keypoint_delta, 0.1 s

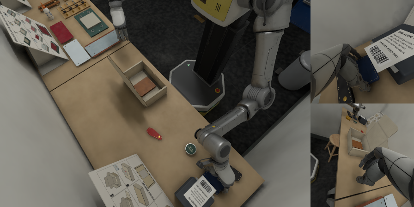R -211 710 748, 0 100 0, 12 0 -99, 31, tips 15 27 134, 25 74 136, 7 74 135, -11 74 131. L 226 840 -19, -16 98 -13, -64 0 76, 67, tips 9 6 133, 16 -105 135, 7 -47 80, -11 -43 72. Base. Camera 1654, -5 91 40, 100 5 0

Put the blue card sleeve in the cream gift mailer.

R500500499499500505501500496t500500500i500500500 L500503500513500485492499509t501481502i500516502m500500497r500499497 B500500500
